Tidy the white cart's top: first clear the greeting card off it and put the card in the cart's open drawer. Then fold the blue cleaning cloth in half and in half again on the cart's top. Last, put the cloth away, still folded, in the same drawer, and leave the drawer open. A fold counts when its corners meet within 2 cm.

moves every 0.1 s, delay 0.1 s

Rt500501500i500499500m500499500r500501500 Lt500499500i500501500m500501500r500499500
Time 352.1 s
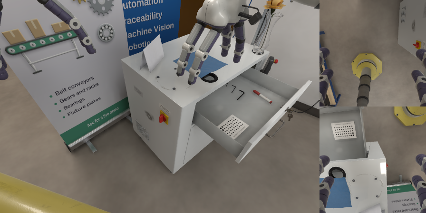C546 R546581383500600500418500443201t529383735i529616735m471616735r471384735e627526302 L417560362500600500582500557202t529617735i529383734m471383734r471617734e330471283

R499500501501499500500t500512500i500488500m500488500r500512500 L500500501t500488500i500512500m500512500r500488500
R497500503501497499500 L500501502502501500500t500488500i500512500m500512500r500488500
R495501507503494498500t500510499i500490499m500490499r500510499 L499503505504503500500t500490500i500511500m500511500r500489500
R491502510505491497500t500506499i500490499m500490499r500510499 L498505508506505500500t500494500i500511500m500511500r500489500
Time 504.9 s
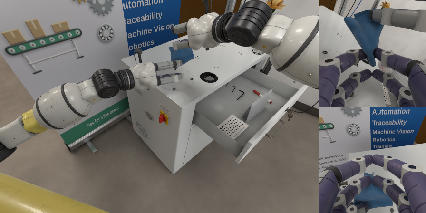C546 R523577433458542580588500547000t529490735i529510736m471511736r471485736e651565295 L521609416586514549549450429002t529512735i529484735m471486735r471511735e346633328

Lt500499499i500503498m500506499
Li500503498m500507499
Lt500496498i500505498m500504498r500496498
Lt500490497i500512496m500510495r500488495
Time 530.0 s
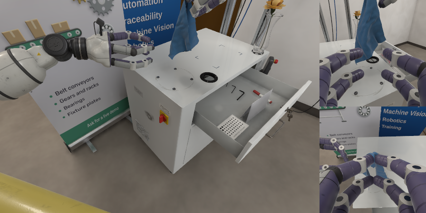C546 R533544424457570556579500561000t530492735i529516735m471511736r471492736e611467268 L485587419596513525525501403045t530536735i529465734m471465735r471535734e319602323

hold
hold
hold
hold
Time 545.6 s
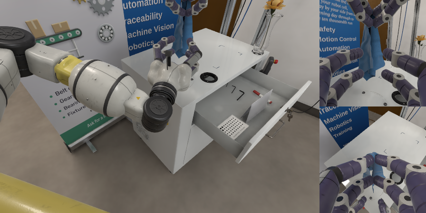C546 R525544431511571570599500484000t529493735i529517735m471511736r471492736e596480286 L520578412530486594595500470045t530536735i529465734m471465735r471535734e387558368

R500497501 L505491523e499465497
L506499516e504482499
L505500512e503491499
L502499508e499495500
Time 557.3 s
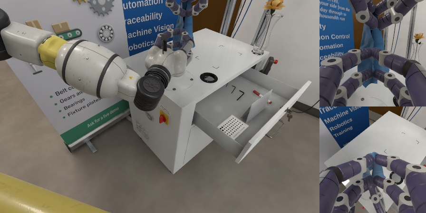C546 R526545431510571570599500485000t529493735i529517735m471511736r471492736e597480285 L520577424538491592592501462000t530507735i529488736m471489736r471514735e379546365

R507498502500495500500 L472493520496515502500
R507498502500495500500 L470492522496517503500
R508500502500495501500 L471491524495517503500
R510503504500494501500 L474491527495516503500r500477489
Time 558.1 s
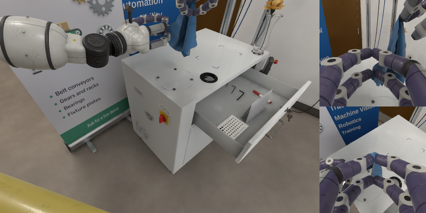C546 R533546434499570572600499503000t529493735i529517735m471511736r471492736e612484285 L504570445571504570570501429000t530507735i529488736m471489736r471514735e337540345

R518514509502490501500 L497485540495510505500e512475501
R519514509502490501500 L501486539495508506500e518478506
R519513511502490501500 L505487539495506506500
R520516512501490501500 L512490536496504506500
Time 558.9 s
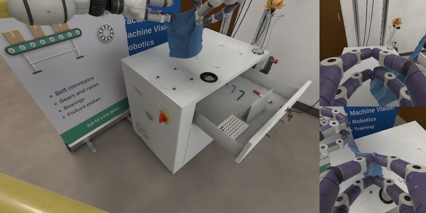C546 R547558442478568570595500531000t529493735i529517735m471511736r471492736e635502287 L510561475583525550551499414000t530507735i529488736m471489736r471514735e356526352

R523518515501492501500 L527497531497498506500
R521518515501492501500 L526496531497499506500
R521517514501492501500 L526497530497499506500
R519515513501494500500 L523498526498498505500e550489508
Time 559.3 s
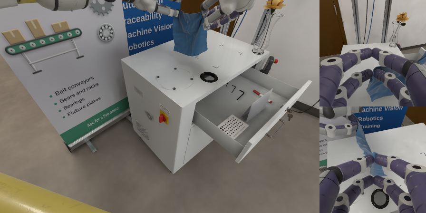C546 R556566449468568566590500543000t529493735i529517735m471511736r471492736e642516291 L522560488582534547550499413000t530507735i529488736m471489736r471514735e377522359

R514511510501495500500 L519499520499498504500
R507506506501497500500 L511498513500498503500
R505504504501499500500 L506500509500498502500
R503503502501500500500 L503499504
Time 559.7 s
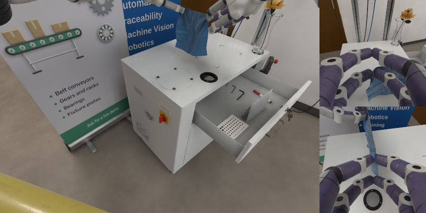C546 R563571453462567563586500551000t529493735i529516735m471511736r471492736e644525293 L529560497580540545550499413000t530507735i529488736m471489736r471514735e395521362

L502500501
hold
R500499500
hold
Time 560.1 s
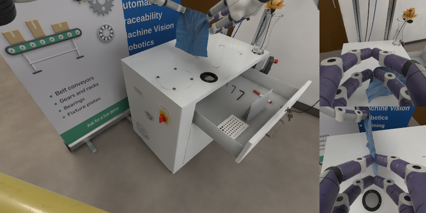C546 R563572453462567564586500551000t529493735i529516735m471511736r471492736e645526293 L531560498579541546551500414000t530507735i529488736m471489736r471514735e397520362

hold
L500500500
hold
hold
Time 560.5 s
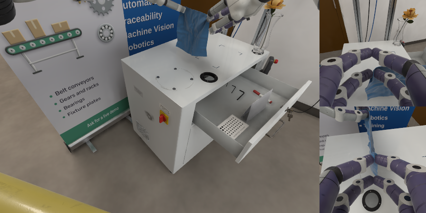C546 R563572453462567564586500551000t529493735i529516735m471511736r471492736e645526293 L530560498579541547551500414000t530507735i529488736m471489736r471514735e397520362

hold
hold
hold
hold
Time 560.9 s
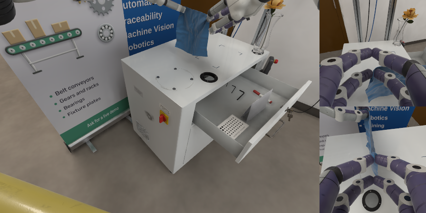C546 R563572453462567564586500551000t529493735i529516735m471511736r471492736e645526293 L530560498579541547551500414000t530507735i529488736m471489736r471514735e397520362

hold
hold
hold
hold
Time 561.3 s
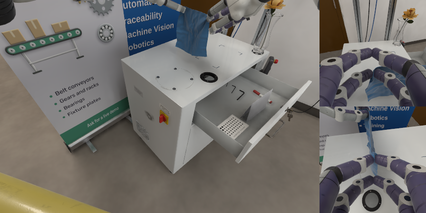C546 R563572453462567564586500551000t529493735i529516735m471511736r471492736e645526293 L530560498579541547551500414000t530507735i529488736m471489736r471514735e397520362

hold
hold
hold
hold
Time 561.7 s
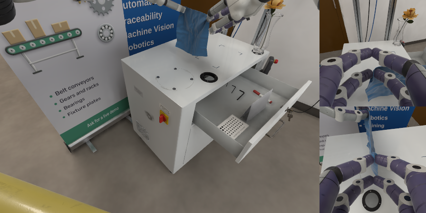C546 R563572453462567564586500551000t529493735i529516735m471511736r471492736e645526293 L530560498579541547551500414000t530507735i529488736m471489736r471514735e397520362

hold
hold
hold
hold
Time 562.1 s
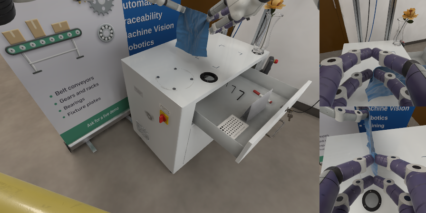C546 R563572453462567564586500551000t529493735i529516735m471511736r471492736e645526293 L530560498579541547551500414000t530507735i529488736m471489736r471514735e397520362

hold
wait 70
R499500498 L499500498
R497500495499500499500 L497500496500501501500
R494500491 L494501492499502502500
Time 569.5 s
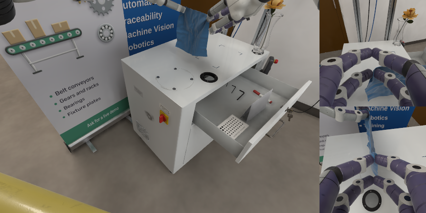C546 R563572453462567564586500551000t529493735i529516735m471511736r471492736e645526293 L530560498579541547551500414000t530507735i529488736m471489736r471514735e397520362

R491501488498499499500 L491502488499502502500
R489503484497499498500e498489497 L489502484499503503500
R486502480496499497500 L487502481498504504500
R482502475495500497500 L484502476498506504500
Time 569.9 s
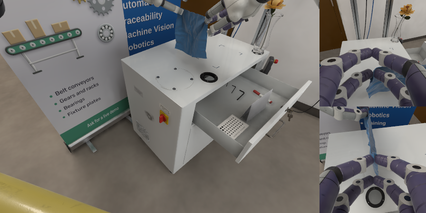C546 R560573448463569562586500551000t529493735i529516735m471511736r471492736e645523291 L527561493579543544549501413000t530507735i529488736m471489736r471514735e392517360

R481503472494500497500 L481503473498506505500
R479503469494499497500 L479504471497507506500
R478503467493498496500 L479504469497508506500
R479503468493499496500e491482497 L480503469497508506500
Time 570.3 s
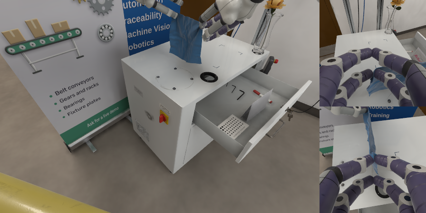C546 R552574436466574558586499551000t529493735i529516735m471511736r471492736e645516289 L519563481578550537542502409000t530507735i529488736m471489736r471514735e382513356

R477504468493499496500e490482498 L479505469496507506500e478498493
R477504468493499496500e489485499 L479504469496507507500e477503494
R478504468493498496500e488487500 L479505469497508507500e480501493
R477505468492498496500e487487500 L479504469497508506500e483496492
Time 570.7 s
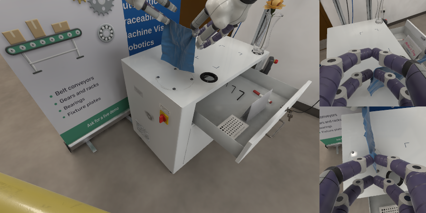C546 R542576422470580551585499552000t529493735i529516735m471511736r471492736e642508287 L510565467577557529533503406000t530507735i529488736m471489736r471514735e370511353

R477504468492499497500 L479504469496508506500e485494491
R477503469493499497500 L480504470496508506500
R479504470493499496500 L482504471496507506500e486501494
R482503474494499497500 L484504475497506506500e487506496
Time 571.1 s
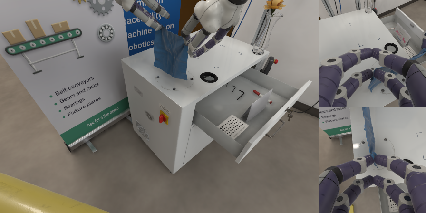C546 R533578408473586544585500553000t529493735i529516735m471511736r471492736e637503286 L501567454575564520523502403000t530507735i529488736m471489736r471514735e361509348

R484502479495499497500 L486503479497506505500e491504497
R488503483496499498500 L489503483497505504500
R490502487496499499500 L492501487498504503500
R493501490497499499500 L494501491498503502500
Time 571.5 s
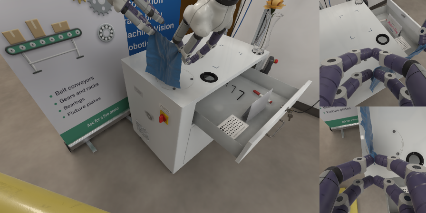C546 R526579398477589538584499554000t529493735i529516735m471511736r471492736e633499286 L494569444571569513516501401000t530507735i529488736m471489736r471514735e355510345

R496500494 L496501495
R497500497 L498501498499501501500
R499500500499500500500
hold
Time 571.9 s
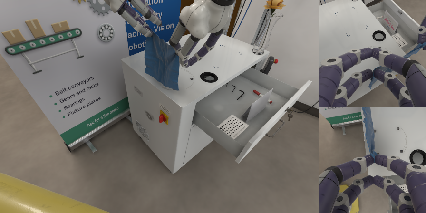C546 R524580394477590536584499554000t529493735i529516735m471511736r471492736e632498286 L492569441570570510514500401000t530507735i529488736m471489736r471514735e354510345

hold
hold
hold
hold
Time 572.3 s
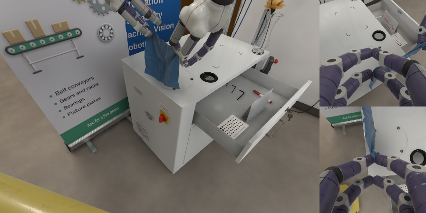C546 R524580395477591535584500554000t529493735i529516735m471511736r471492736e631498287 L492569441570571510514500401000t530507735i529488736m471489736r471514735e355510345

hold
hold
hold
hold
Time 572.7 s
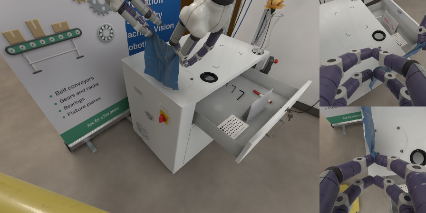C546 R524580395477591535584500554000t529493735i529516735m471511736r471492736e631498287 L492569441570571510514500401000t530507735i529488736m471489736r471514735e355510345

hold
hold
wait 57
R504503502 L504503503
R509507506 L508507506
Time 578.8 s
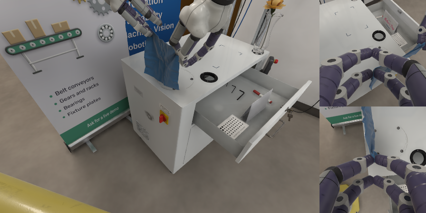C546 R524580395477591536584500554000t529493735i529516735m471511736r471492736e631498287 L492569441570571510514500401000t530507735i529488736m471489736r471514735e355510345

R516513511 L515513512
R521517515 L520517516
R523518516 L522519518e525507515
R523518516 L522518517e525506514
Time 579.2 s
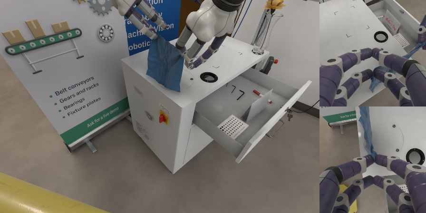C546 R531586400477591535584500554000t529493735i529516735m471511736r471492736e634502288 L499575446570571509513499401000t530507735i529488736m471489736r471514735e361513349

R523518516 L522518517e524508513
R523519517 L522519518
R522520517e508512502 L522521518
R521520516e507512502 L521520517
